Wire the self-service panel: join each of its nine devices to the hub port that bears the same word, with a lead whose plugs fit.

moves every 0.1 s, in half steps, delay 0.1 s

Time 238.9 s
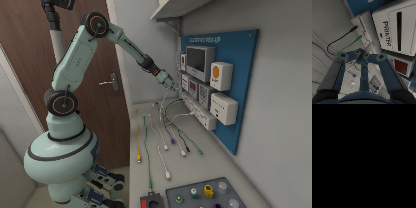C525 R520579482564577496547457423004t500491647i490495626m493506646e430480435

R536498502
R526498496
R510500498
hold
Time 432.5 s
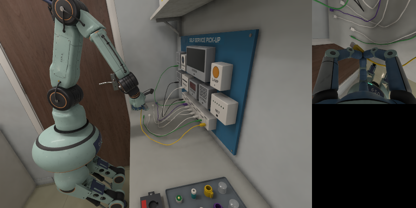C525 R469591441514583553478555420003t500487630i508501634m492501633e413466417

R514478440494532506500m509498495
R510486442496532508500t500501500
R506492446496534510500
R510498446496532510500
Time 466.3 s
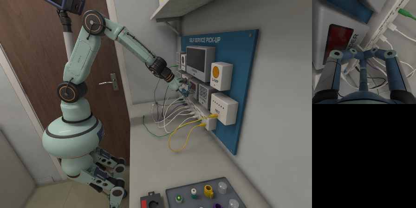C525 R536579449564576513425565488000t500493632i508503634m492502634e429477442

R466470492498500498500t500498499i498501496m502502496
R444452491496498496500t500493500i505504498m496505498
R428448491496496498500t500493501i507504500
R418460495494494502500m495503501
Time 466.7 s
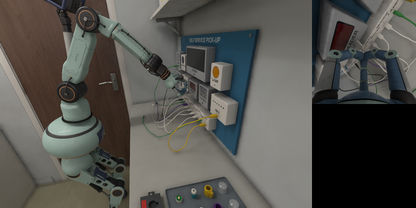C525 R527572447565575513427566486006t500488631i509505632m491505632e416469442

R418478499494492504500
R448492500
R482500498498498502500
hold
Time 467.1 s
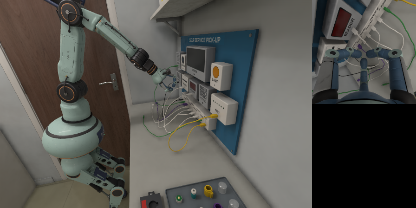C525 R514567446564576513427565481013t500485632i513507632m487507633e406465442

hold
hold
hold
hold
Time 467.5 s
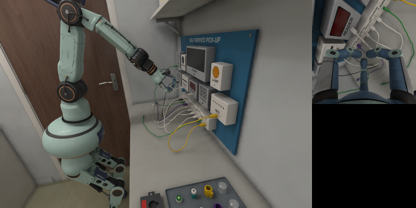C525 R514567446563576513426565480013t500485632i513507632m487507633e406465442

R498500502
hold
hold
hold
R464514512498494504500t500494500i505503500m495503500
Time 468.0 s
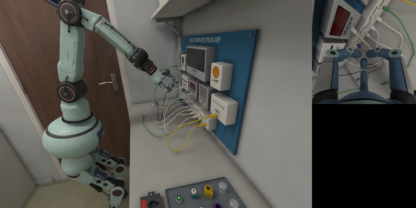C525 R514567446563576513426565480013t500485632i513507632m487507633e406465442

R428526527496486510500i506504500m494504500
R416528537496482512500
R420532541496480512500
R420534543496480512500
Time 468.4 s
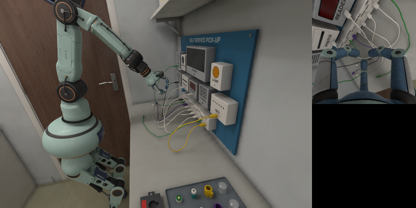C525 R499572452557581517425559471025t500480632i518511632m482511633e398463443

R420532543496480514500
R420530543496476514500
R422530545496474512500
R424530547496474512500
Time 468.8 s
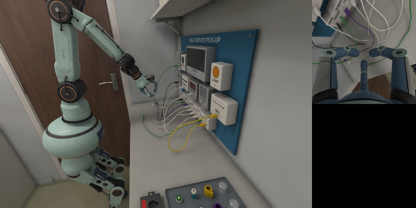C525 R481579462546586522426551456027t500479632i519511632m481511633e393461443

R424528549496472510500
R438520553498468508500
R457514556498466506500
R473518564498466506500
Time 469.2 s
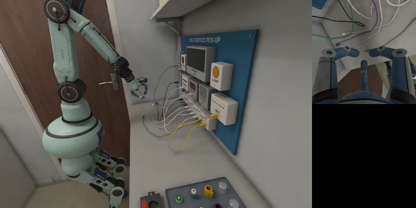C525 R465584473535589528435545439027t500479632i519511632m481511633e390461443

R485524572498466506500
R493530576498466506500
R497536578498466508500
R501544580498468508500
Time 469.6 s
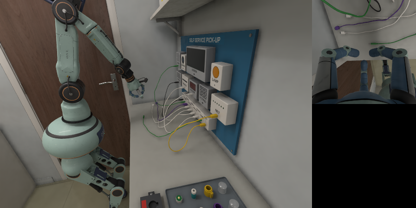C525 R462590487525591533449541425027t500479632i519511632m481511633e398463446

R501550582498470508500
R501554580498472508500
R503558576498472508500
R511564572498474506500
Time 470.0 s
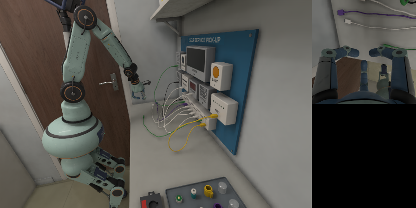C525 R460602506509593534467536412027t500479632i519511632m481511633e417472460

R521566566498476504500
R533564562500480500500
R547560560502484498500
R557556557502486496500
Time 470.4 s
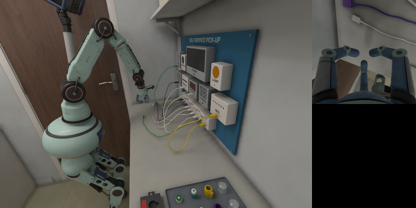C525 R465617521501594534482533407027t500479632i519511632m481511633e431485472

R560550553502488492500
R550536542504492492500
R538524528504496494500
R522512514
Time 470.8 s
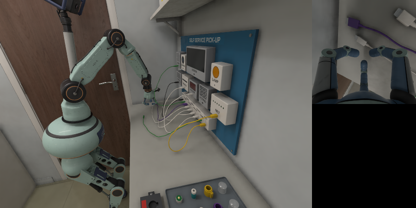C525 R476627531502594535491535407027t500479632i519511632m481511633e438496479

hold
hold
hold
hold
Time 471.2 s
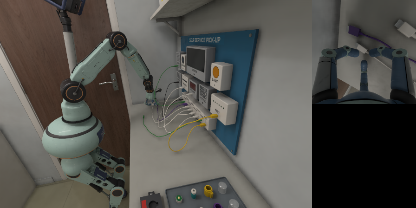C525 R478627532503593536492536407027t500479632i519511632m481511633e439497479

hold
R502500500
hold
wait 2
R500510498500498500500
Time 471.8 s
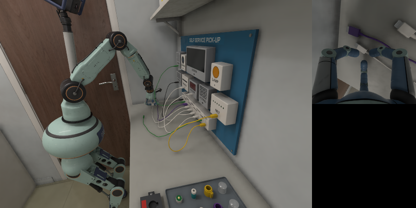C525 R478627532503593536492536407027t500479632i519511632m481511633e439497479

R502518498
R502518500500498500500
R500514500
R500512500
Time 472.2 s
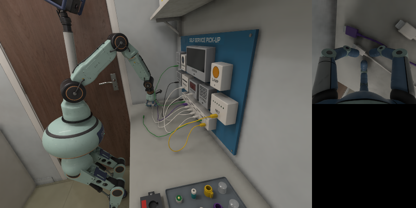C525 R478631532502593536493536407027t500479632i519511632m481511633e440499480

R500508500
hold
hold
R500504500t500505500i496498500m504497500
R500506500
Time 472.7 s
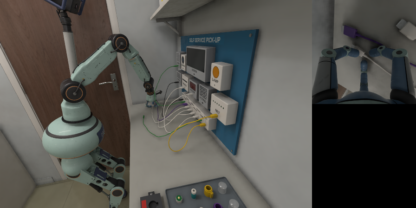C525 R478632532502593536493536407024t500480632i518510632m482510632e441500480

R498508500t500505500i496498500m504498500
R498508502t500503501i496498501m504498501
R498510500500500500500m504498501
Rt500502501i496498500m504498500
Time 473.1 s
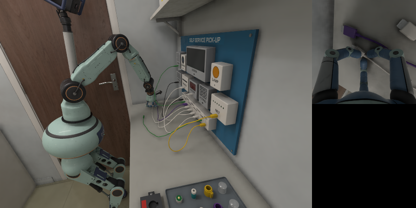C525 R478632532503593536493536407013t500485632i513507632m488506633e441500480

Rt500503501i496498500m505498500
Ri496498500m505498500
Ri496498500m501500500
Rt500503501i501500500
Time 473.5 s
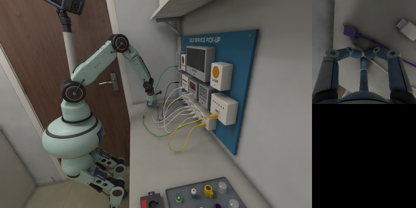C525 R478632532503593536493536407008t500486631i509506633m490505633e441500480

Rt500503501m500501499
Rt500500502i501500500
Rt500499501i496498498m504498498
Rt500500501i495497497m505497497
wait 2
R498506500504500500500
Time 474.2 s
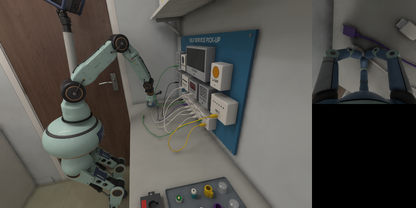C525 R478633532503593536493536407006t500486630i509505632m492505632e441500480

R498504500508500500500
R498500500512500500500
R498498500516500500500
R496494498522500498500i496498498
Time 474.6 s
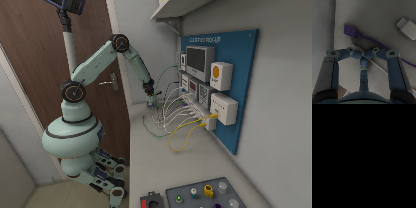C525 R478632532503590543493543410006t500487631i509505632m492504632e442500478

R494488496526500498500t500501500
R490484494526500498500i495498498
R486484494522500498500m504499498
R480484496516500498500
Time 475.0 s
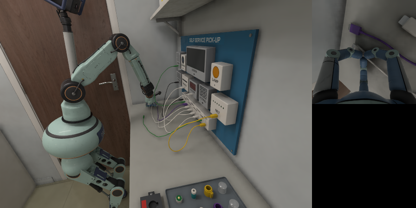C525 R476629532504581558494558419005t500487631i509504632m491504632e444499474

R478486496508500498500t500501500m505499498
R484492498
R494498500
Rt500501500i495498497m505498497
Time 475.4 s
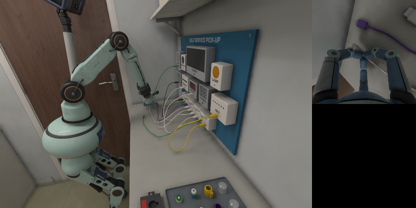C525 R472627531505578562495563422004t500488631i509504633m491504633e442497473

hold
R498498498t500501499i494498496m506498496
R486488488500500504500t500502499i493498496
R470474478498502508500m507498496
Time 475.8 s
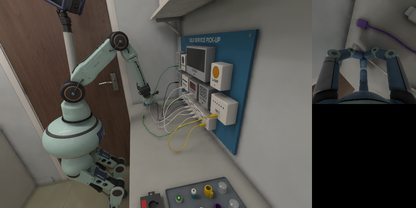C525 R472627531505578562495563422004t500488631i508503633m492503633e442497473

R458456464498506510500
R450444452496508510500i493498496
R453440440496512512500m507498496
R461442430494516512500
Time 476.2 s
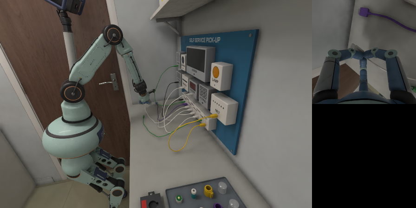C525 R462616522503579561486560422002t500490630i508503633m492503633e433484465

R469444420494520512500t500501500
R479446418494524510500
R495444416494526506500
R511446418496528502500
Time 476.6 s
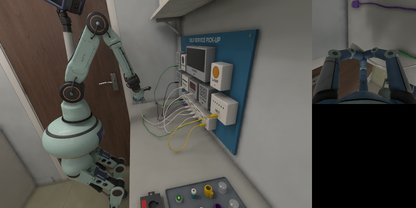C525 R457604504507582557468556423002t500490630i508503633m492502633e419471453

R523448422496530500500
R531450420496530498500
R531454418494532496500
R529456416494532496500
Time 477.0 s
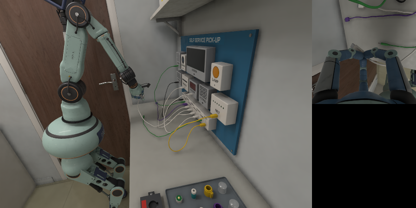C525 R462593488518583553454555430002t500490630i508503633m492502633e408466446

R527458410494534498500
R523464406494534500500
R515474408494534500500
R509482410492536504500
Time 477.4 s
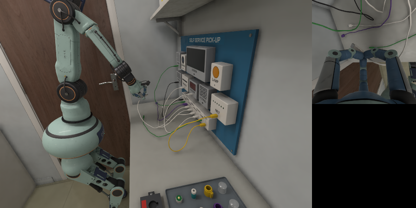C525 R469584466533584543437553443002t500490630i508503633m492502633e394462442

R509492410492536508500
R515498412494536508500
R529498410494534506500
R541492412494530502500
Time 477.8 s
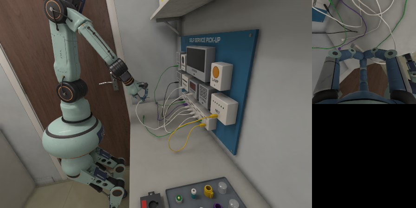C525 R471582449538587531423548458002t500490630i508503633m492502633e392461442

R551488412494528500500
R557486413492528500500
R559484417492526498500
R565482419494522496500
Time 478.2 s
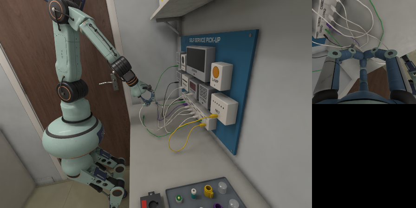C525 R484579427543589518415546476002t500490630i508503633m492502633e400463439

R571480427494520496500
R577480439494516494500
R586486457496512492500
R594492473496508494500
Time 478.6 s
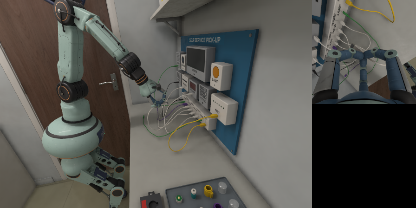C525 R500575413548588509414548486002t500490630i508503633m492502633e410466434

R600498487496504494500
R602506499498500492500
R600514507498500494500
R596522513
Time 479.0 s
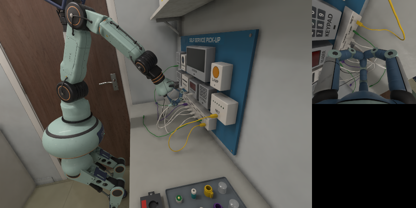C525 R519575411551586507415551487002t500490630i508503633m492502633e420472432

R576524517500500496500
R550520518
R524510512
hold
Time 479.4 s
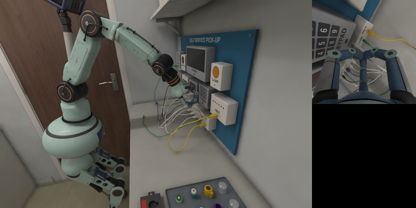C525 R536580414552585506416552487002t500490630i508503633m492502633e433480431

hold
hold
R504502502
R508502502502498502500
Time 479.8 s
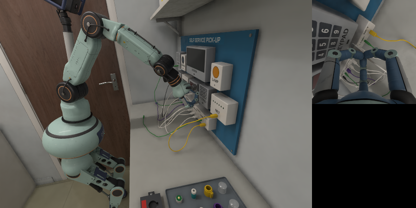C525 R536580415552585506416553487002t500490630i508503633m492502633e433480431

R510500500
R510500500502498502500
R508500502502496502500
R508500502502496502500
